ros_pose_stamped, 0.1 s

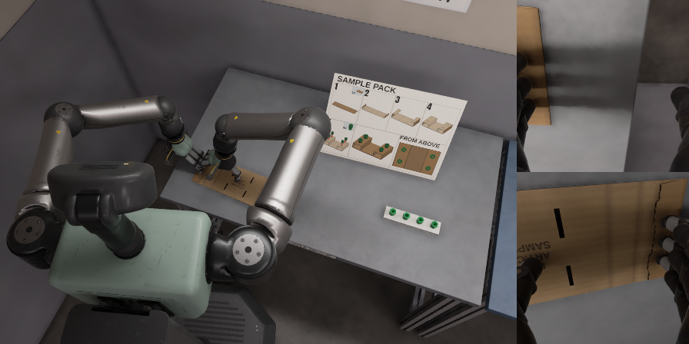R 501 -56 43, 6 20 -98, 32 93 21, 113, tips 0 -65 146, 23 66 146, 0 66 147, -23 66 147. L 553 86 20, -1 -1 -100, 33 94 -1, 125, tips 0 72 145, 23 -71 146, 0 -71 146, -23 -71 146. Base. Camera -191 -326 1348, 47 9 -88, 10 -99 -5
right_pose: {position: {x: 0.5006, y: -0.0556, z: 0.0429}, orientation: {x: 0.163, y: 0.981, z: 0.104, w: 0.012}}
right_gripper: {position: 0.1132}
right_thumb: {thumb_x: 0.0000, thumb_y: -0.0650, thumb_z: 0.1459}
right_index: {index_x: 0.0230, index_y: 0.0661, index_z: 0.1463}
right_middle: {middle_x: 0.0000, middle_y: 0.0659, middle_z: 0.1467}
right_ring: {ring_x: -0.0230, ring_y: 0.0657, ring_z: 0.1466}
left_pose: {position: {x: 0.5530, y: 0.0857, z: 0.0201}, orientation: {x: -0.167, y: -0.986, z: 0.006, w: 0.003}}
left_gripper: {position: 0.1254}
left_thumb: {thumb_x: 0.0000, thumb_y: 0.0720, thumb_z: 0.1445}
left_index: {index_x: 0.0230, index_y: -0.0708, index_z: 0.1461}
left_middle: {middle_x: 0.0000, middle_y: -0.0711, middle_z: 0.1462}
left_ring: {ring_x: -0.0230, ring_y: -0.0711, ring_z: 0.1459}
base: {forward: 0.0000, left: 0.0000, turn_left: 0.000}

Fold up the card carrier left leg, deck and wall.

right_pose: {position: {x: 0.5001, y: -0.0608, z: 0.0768}, orientation: {x: 0.160, y: 0.985, z: 0.060, w: 0.004}}
right_gripper: {position: 0.1151}
right_thumb: {thumb_x: 0.0000, thumb_y: -0.0670, thumb_z: 0.1449}
right_index: {index_x: 0.0230, index_y: 0.0658, index_z: 0.1466}
right_middle: {middle_x: 0.0000, middle_y: 0.0655, middle_z: 0.1466}
right_ring: {ring_x: -0.0230, ring_y: 0.0673, ring_z: 0.1461}
left_pose: {position: {x: 0.5509, y: 0.0865, z: 0.0160}, orientation: {x: -0.163, y: -0.987, z: -0.004, w: 0.002}}
left_gripper: {position: 0.1252}
left_thumb: {thumb_x: 0.0000, thumb_y: 0.0718, thumb_z: 0.1446}
left_index: {index_x: 0.0230, index_y: -0.0702, index_z: 0.1463}
left_middle: {middle_x: 0.0000, middle_y: -0.0715, middle_z: 0.1466}
left_ring: {ring_x: -0.0230, ring_y: -0.0701, ring_z: 0.1469}
base: {forward: 0.0000, left: -0.0001, turn_left: 0.000}
